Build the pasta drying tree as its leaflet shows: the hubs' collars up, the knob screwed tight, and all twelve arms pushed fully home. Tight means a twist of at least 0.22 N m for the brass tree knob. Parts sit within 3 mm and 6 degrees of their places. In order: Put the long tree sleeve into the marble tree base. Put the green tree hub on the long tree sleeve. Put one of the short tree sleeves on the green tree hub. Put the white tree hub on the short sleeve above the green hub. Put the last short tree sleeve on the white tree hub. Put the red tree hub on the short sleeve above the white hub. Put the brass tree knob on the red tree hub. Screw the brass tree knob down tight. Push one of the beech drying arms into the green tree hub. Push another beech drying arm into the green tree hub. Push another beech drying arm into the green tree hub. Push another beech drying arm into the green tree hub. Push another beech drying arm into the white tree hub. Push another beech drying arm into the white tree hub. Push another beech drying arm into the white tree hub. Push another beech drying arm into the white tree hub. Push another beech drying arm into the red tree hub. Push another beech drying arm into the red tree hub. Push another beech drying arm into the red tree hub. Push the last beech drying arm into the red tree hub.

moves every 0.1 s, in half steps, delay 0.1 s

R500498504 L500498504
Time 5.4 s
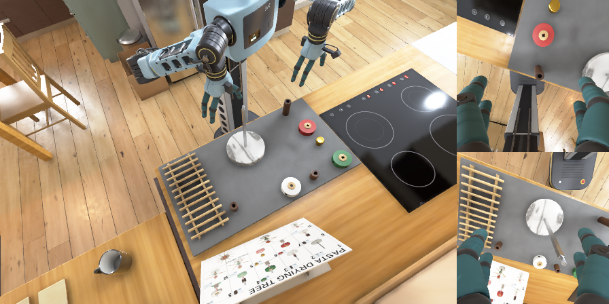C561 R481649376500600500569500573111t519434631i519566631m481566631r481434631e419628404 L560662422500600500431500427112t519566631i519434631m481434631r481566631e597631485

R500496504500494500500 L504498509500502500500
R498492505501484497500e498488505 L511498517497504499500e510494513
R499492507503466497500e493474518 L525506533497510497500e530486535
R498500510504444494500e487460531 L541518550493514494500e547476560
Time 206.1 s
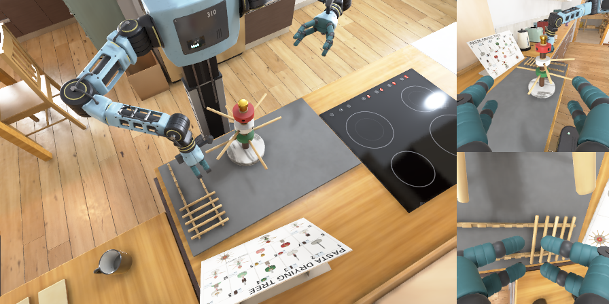C561 R455697335515596476552471420016t519484609i519516609m481516609r481484609e376626371 L562647440441527424422504562100t519558631i519442631m481442631r481558631e548638542

R470590445497512497500
R478572459497510497500
R488556471
R494548476
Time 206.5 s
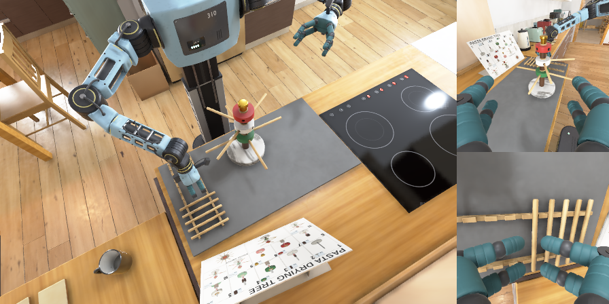C561 R450714325514595474546470416016t519484609i519516609m481516609r481484609e378632370 L562647440441527424422504562100t519558631i519442631m481442631r481558631e548638542

R497536482499502498500
R498522490
R498510496
hold
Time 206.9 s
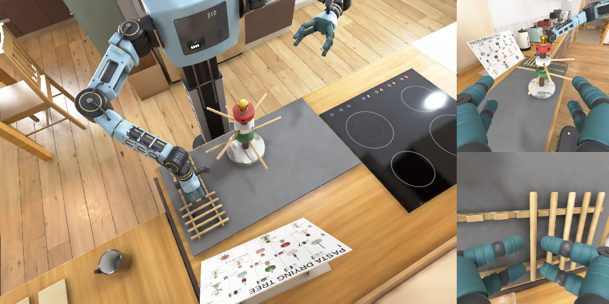C561 R449721321515595473544470416016t519484609i519516609m481516609r481484609e381635370 L562647440441527424422504562100t519558631i519442631m481442631r481558631e548638542

hold
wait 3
R501498502
hold
R501498502
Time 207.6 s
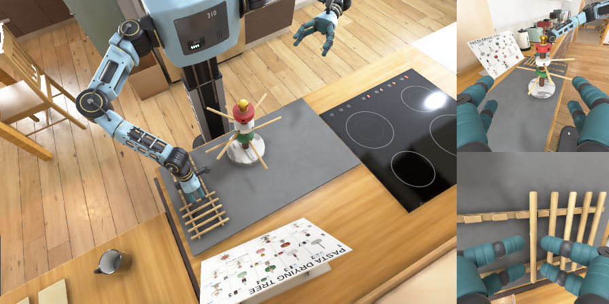C561 R449721321515595473544469416016t519484609i519516609m481516609r481484609e381635370 L562647440441527424422504562100t519558631i519442631m481442631r481558631e548638542

hold
hold
R502518495498502501500
R504536490
R505548487
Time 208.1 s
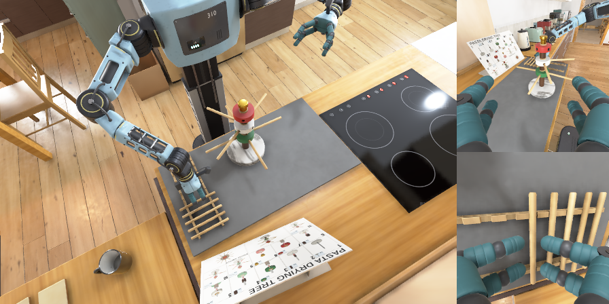C561 R449722321514595473544469416016t519484609i519516609m481516609r481484609e381635370 L562647440441527424422504562100t519558631i519442631m481442631r481558631e548638542

R505548487
R505540491e527516497
R504528494t500505500i500495500m500495500r500505500e523508497
R501516497
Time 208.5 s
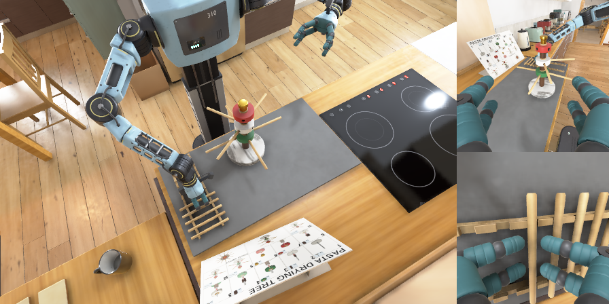C561 R451730319514595473544469415016t519484609i519516609m481516609r481484609e386639369 L562647440441527424422504562100t519558631i519442631m481442631r481558631e548638542

R499508498t500505500i500495500m500495500r500505500
Rt500501499i500498499m500498499r500502499
Rt500503498i500495497m500496497r500505497
Rt500504496i500492494m500492494r500508494
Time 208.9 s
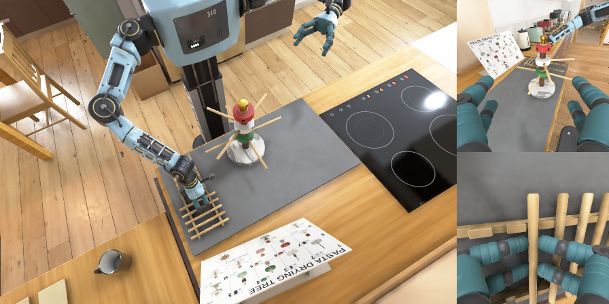C561 R451731318514595472544469416007t519489609i519512609m481512609r481488609e388639369 L562647440441527424422504562100t519558631i519442631m481442631r481558631e548637542

hold
Rt500504497
Ri500494496m500494496r500506496
R501486502
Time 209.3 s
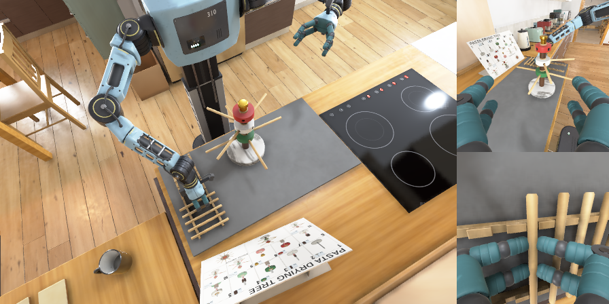C561 R451732318514595472544469416004t519490607i519511608m481511608r481490608e388639369 L562647440441527424422504562100t519558631i519442631m481442631r481558631e548637542

R507466501501502502500
R526442500503506501500
R555424501505510502500
R586418498508514503500
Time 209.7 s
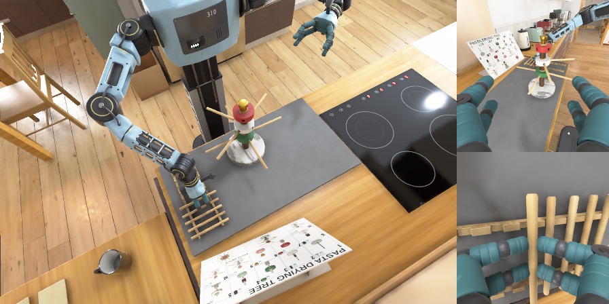C561 R453726318513595473542470415005t519490607i519511608m481511608r481490608e388638368 L562647440441527424422504562100t519558631i519442631m481442631r481558631e548637542

R615422499510518504500
R633430500512522503500
R643436509515528505500e641484490
R640434523516534502500
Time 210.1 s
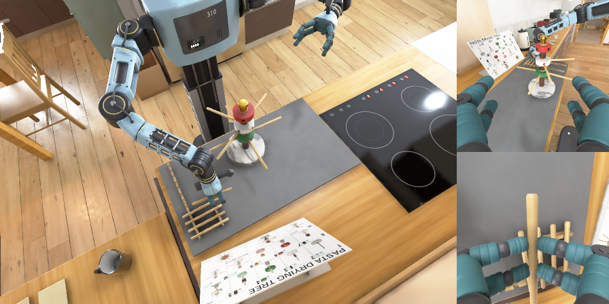C561 R471714317508597478534476409004t519490607i519511608m481511608r481490608e400635365 L562647440441527424422504562100t519558631i519442631m481442631r481558631e548637542

R635430541518542501500
R619424565519550499500
R601422585522558495500
R590422599521564493500
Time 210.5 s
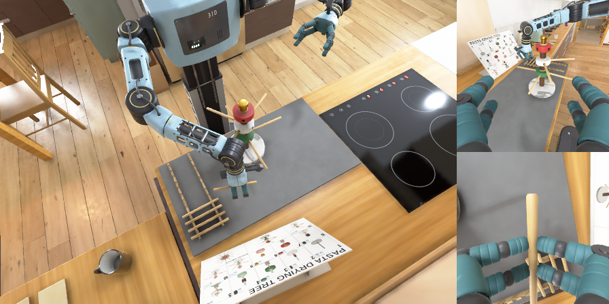C561 R495701326503599488506488401004t519490607i519511608m481511608r481490608e425632366 L563647440441527424422504562100t519558631i519442631m481442631r481558631e548638542

R586426607520564491500e558474514
R592434604517562495500e571474524
R600444599514558498500
R601454585512550502500
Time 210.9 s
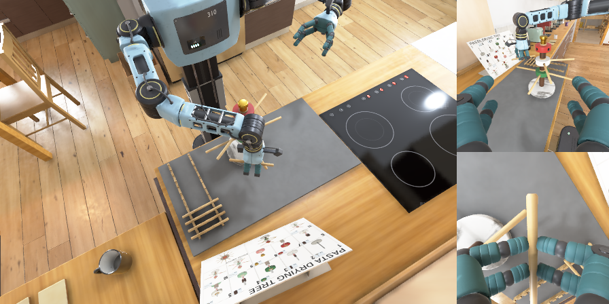C561 R511690343504600497471498404004t519490607i519511608m481511608r481490608e436628370 L562647440441527424422504562100t519558631i519442631m481442631r481558631e548637542

R593466571508540503500
R577476559506530504500
R557484548505524502500
R537490541503518501500
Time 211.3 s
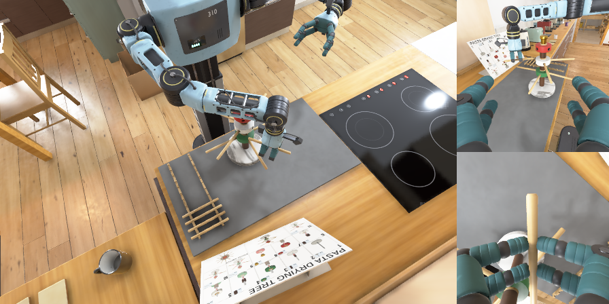C561 R525685354501600501452501412004t519490607i519511608m481511608r481490608e452626380 L563647440441527424422504562100t519558631i519442631m481442631r481558631e548637542

R519496535503514501500
R507500527501510502500
R501500517
hold
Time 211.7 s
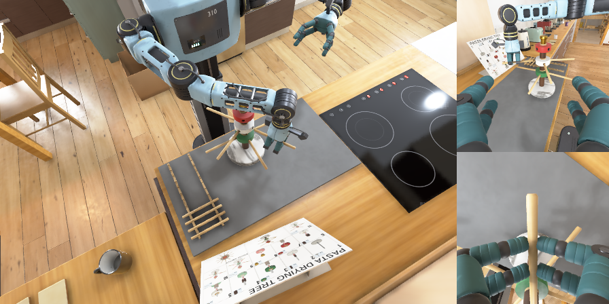C561 R528685358501600502446502416004t519490607i519511608m481511608r481490608e455626382 L562647440441527424422504562100t519558631i519442631m481442631r481558631e548637542

hold
hold
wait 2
Rt500503499m500493495
R494498502
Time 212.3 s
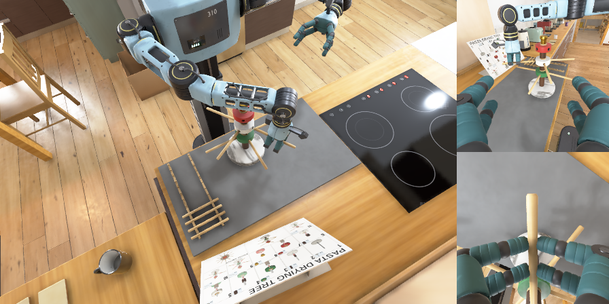C561 R528685359500600502446502416005t519490607i519511608m481511608r481490608e455626383 L563647440441527424422504562100t519558631i519442631m481442631r481558631e548637542

hold
hold
hold
R493500503499500498500m500494496r500505497
R489500505498502496500
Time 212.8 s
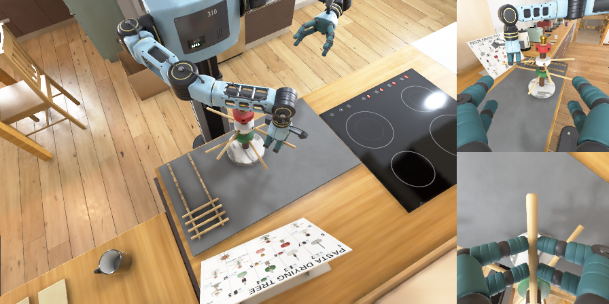C561 R528685359500600502446502416005t519489608i519511608m481511608r481490608e455626382 L563647440441527424422504562100t519558631i519442631m481442631r481558631e548637542

R483498507
R479498511
R474498515499500498500
R471498519e465494474
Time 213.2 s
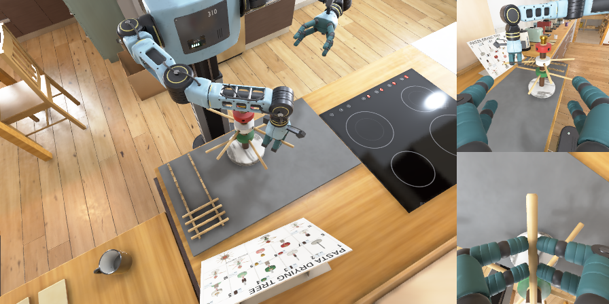C561 R526685360502600501445502416005t519489608i519511608m481511608r481490608e451626379 L563647440441527424422504562100t519558631i519442631m481442631r481558631e548637542

R471498519
R472498516
R476498515
R481500510
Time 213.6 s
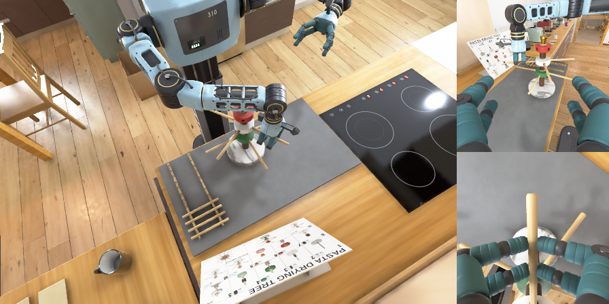C561 R522685363502600500445502416005t519489608i519511608m481511608r481490608e444626374 L563647440441527424422504562100t519558631i519442631m481442631r481558631e548638542

R486500508
Rt500502499i500496498m500496498r500504498
Rt500501499i500499499m500499499r500501499
R494498502t500499500i500501500m500501500r500499500
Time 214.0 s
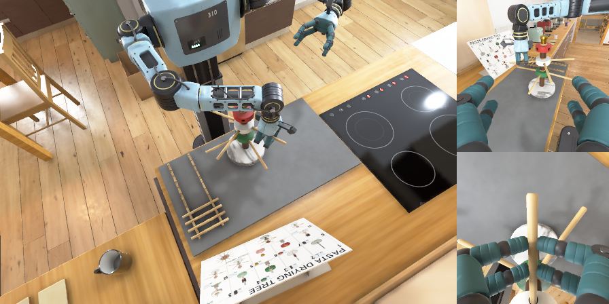C561 R520685363502600501445502416005t519489608i519511608m481511608r481490608e443626373 L563647440441527424422504562100t519558631i519442631m481442631r481558631e548638542

Rt500497500i500503500m500503500r500497500
Rt500495500i500505500m500505500r500495500
Rt500492500i500507500m500508500r500492500
Rt500494500m500506500r500494500
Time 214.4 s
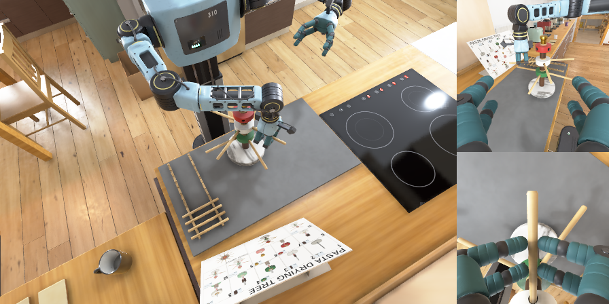C561 R520685364502600501445502416010t519487608i519513608m481513608r481487608e443626373 L562647440441527424422504562100t519558631i519442631m481442631r481558631e548638542

Rt500497501m500503501
Rm500501501
Ri500500501r500500501
R496494502
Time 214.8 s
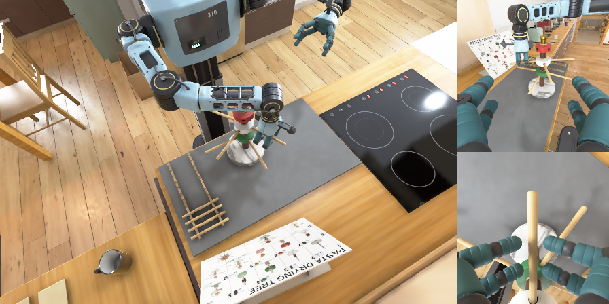C561 R520685363502600501445502416021t519481609i519519609m481519609r481481609e443626373 L563647440441527424422504562100t519558631i519442631m481442631r481558631e548638542

R494480496498498501500
R489464489496496502500t500501500i500499500m500499500r500501500
R478460473492490506500t500502498i500497498m500497498r500503498
R464466452484484509500t500503500i500497500m500497500r500503500
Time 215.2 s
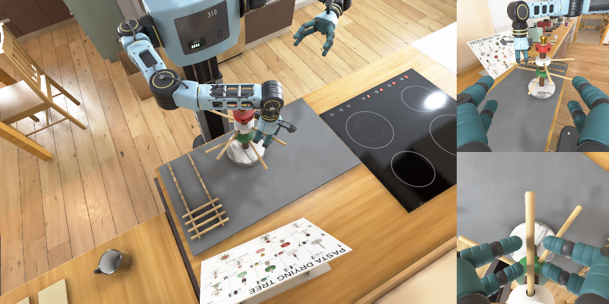C561 R519681362501600499447500415020t519482609i519518609m481518609r481482609e442624373 L563647440441527424422504562100t519558631i519442631m481442631r481558631e548638542

R446486425475474513500t500502499i500496498m500497498r500504498
R431508403468466516500t500499501i500500501m500501501r500500501
R419530391467462514500t500500501i500500501m500500501r500500501e450496475
R413548387470460511500e436502473
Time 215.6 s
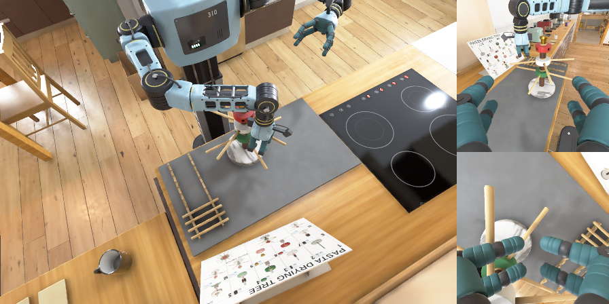C561 R511680350496599486460485410016t519483609i519516608m481516608r481484608e439622371 L563647440441527424422504562100t519558631i519442631m481442631r481558631e548638542

R409562389479458507500t500501500
R406572392486458504500
R402578398492458501500
R399582404496458500500
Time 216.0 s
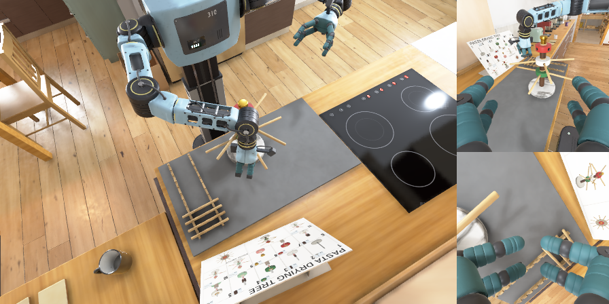C561 R497690331497596474483474405016t519484609i519516609m481516609r481484609e427624366 L563647440441527424422504562100t519558631i519442631m481442631r481558631e548638542

R388582415499454498500
R379580430499452498500e402530494
R369574451500448500500e391520498 Le503502497
R364568471498446501500e387514505
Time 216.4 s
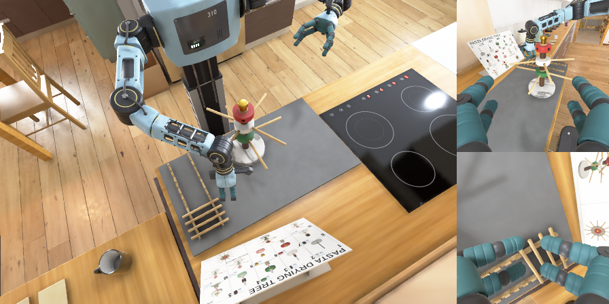C561 R480704317504596473507473404016t519484609i519516609m481516609r481484609e413630364 L563647440441527424422504562100t519558631i519442631m481442631r481558631e548638542

R372560489499450503500e394512510
R389550499498456501500e409510515
R415542504498466501500
R436538503499474503500
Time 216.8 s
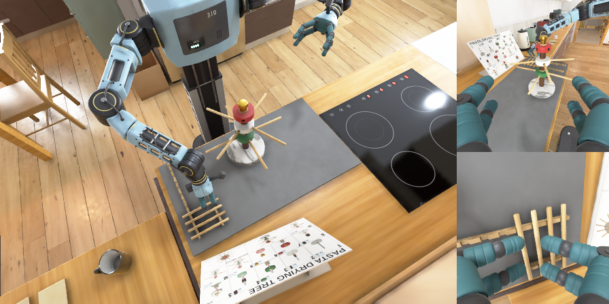C561 R458714315511596474536472411016t519484609i519516609m481516609r481484609e392632366 L562647440441527424422504562100t519558631i519442631m481442631r481558631e548638542

R457536501501482502500
R471536497501488502500
R484526498
hold
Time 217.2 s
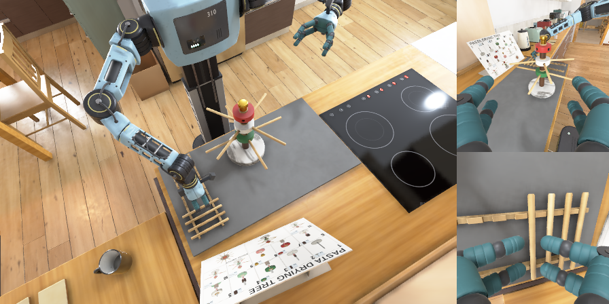C561 R453720314513596475543472414016t519484609i519516609m481516609r481484609e389633367 L562647440441527424422504562100t519558631i519442631m481442631r481558631e548638542

hold
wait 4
R500498500
R501498502
hold
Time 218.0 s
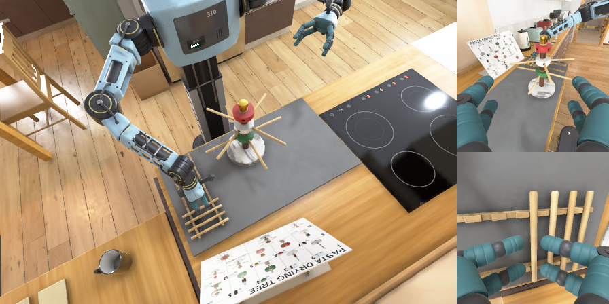C561 R453721314512596476544473414016t519484609i519516609m481516609r481484609e389634367 L562647440441527424422504562100t519558631i519442631m481442631r481558631e548638542

R501500502
hold
hold
hold
R500516496499498498500
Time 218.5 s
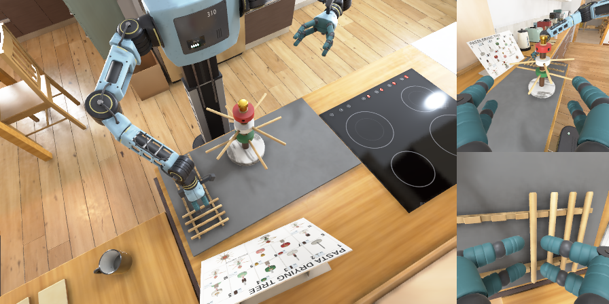C561 R453721314512596476544473414016t519484609i519516609m481516609r481484609e389634367 L562647440441527424422504562100t519558631i519442631m481442631r481558631e548638542

R503534492
R503548488497500499500
R503550488
R504540490
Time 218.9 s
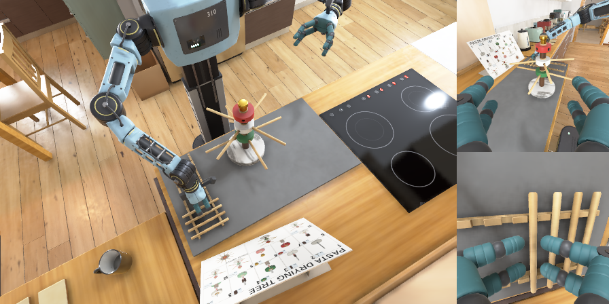C561 R454726313513596475544472415016t519484609i519516609m481516609r481484609e392637367 L562647440441527424422504562100t519558631i519442631m481442631r481558631e548638542

R502528495t500505500i500495500m500495500r500505500
R501516497
Rt500505500i500495500m500495500r500505500
R498504501t500501500i500498499m500498499r500502499
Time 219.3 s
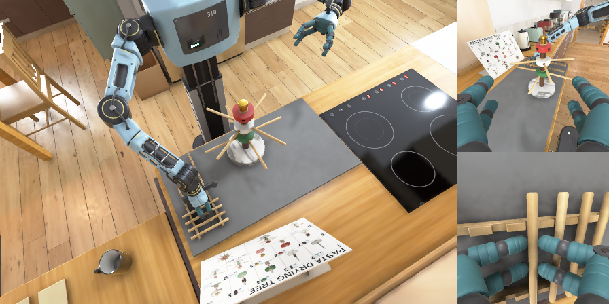C561 R454731311513596475544472415008t519488609i519513609m481513609r481487609e395640367 L562647440441527424422504562100t519558631i519442631m481442631r481558631e548638542

Rt500503497i500495496m500495496r500505496
Rt500505496i500492494m500492494r500508494
hold
hold
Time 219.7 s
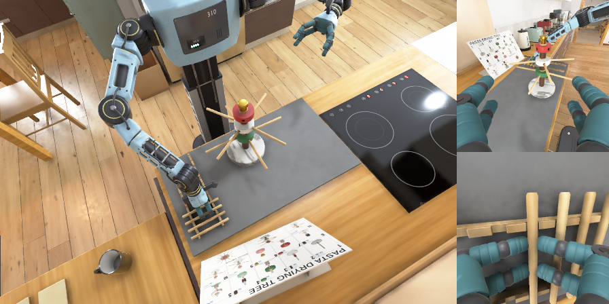C561 R454732311513596474544471415005t519489608i519511608m481511608r481490608e396640367 L562647440441527424422504562100t519558631i519442631m481442631r481558631e548638542

Rt500503498m500494496
R499484503r500506496
R501462502502504499500
R510432502506516500500e496466491
R521402504513534501500e506454489
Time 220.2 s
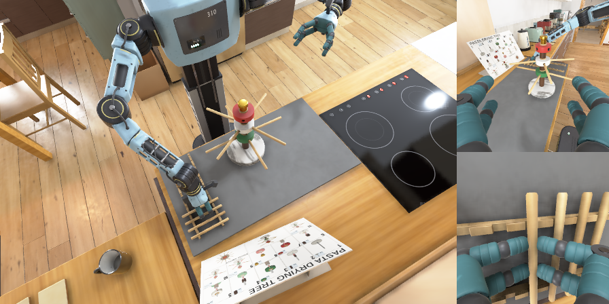C561 R454730311513596474544471415005t519489608i519510608m481511608r481490608e395639367 L562647440441527424422504562100t519558631i519442631m481442631r481558631e548638542

R535382507520556500500e524450485
R550378511528576499500e546456485
R563380515531590496500e561458485
R571382520529598492500
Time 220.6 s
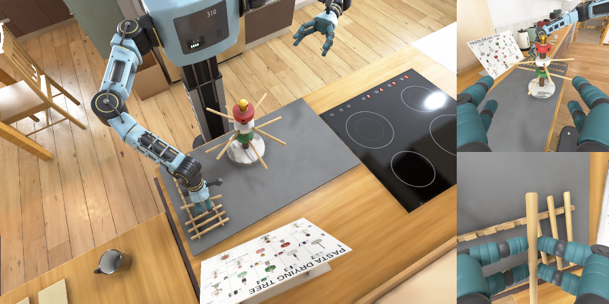C561 R459713312508598481519480404004t519489608i519510608m481511608r481490608e397632365 L562647440441527424422504562100t519558631i519442631m481442631r481558631e548638542

R577380524524602490500
R580380531519604488500
R582386539513604490500
R579394549511604491500
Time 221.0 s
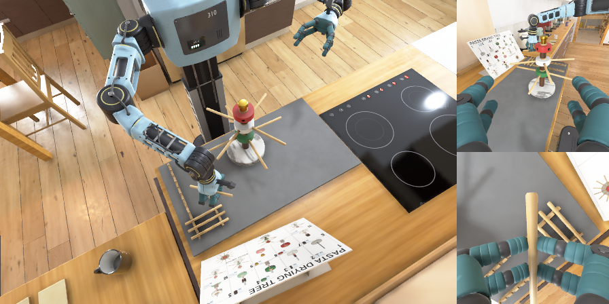C561 R472694316506599492464494407004t519489608i519510608m481511608r481490608e406626363 L563647440441527424422504562100t519558631i519442631m481442631r481558631e548638542

R577404559510604493500e551458502
R572416567513604495500e545460505
R565428572514602496500e542466506
R558440575514594496500e535472507
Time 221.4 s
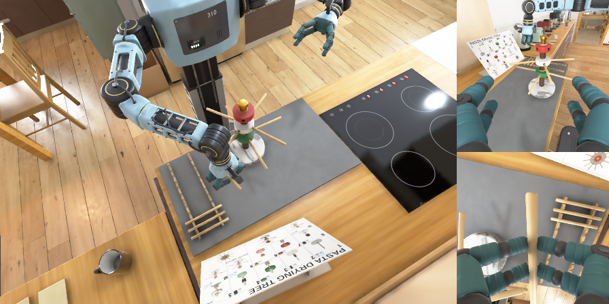C561 R486676326506600495414503449004t519489608i519510608m481511608r481490608e415618364 L563647440441527424422504562100t519558631i519442631m481442631r481558631e548638542

R547450571512582497500
R537464562509564496500
R526476552507548497500
R518486549506536498500
